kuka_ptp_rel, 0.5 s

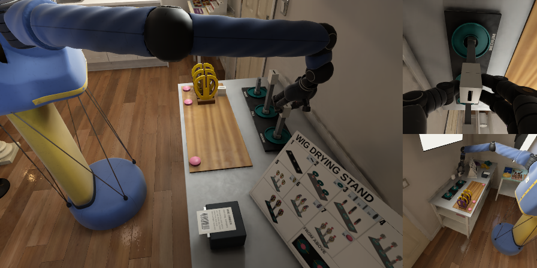R joints 98 50 -112 52 -68 42 -64, 936 -583 996, 14 48 -86, -95 31 2, 26, tips 0 -24 176, 15 24 178, -15 24 178. Torso joints 739. Base. Camera 335 -1175 1556, 25 69 -68, 93 -37 -2

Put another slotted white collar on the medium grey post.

PTP_REL {A1 0.18, A2 0.12, A3 0.08, A4 0.26, A5 -0.12, A6 -0.13, A7 0.10}
GRIP(34.6)
SET_thumb({thumb_x 0.0, thumb_y -21.5, thumb_z 6.4})
SET_index({index_x 0.0, index_y 18.8, index_z 4.7})
SET_middle({middle_x 0.0, middle_y 20.1, middle_z 5.1})
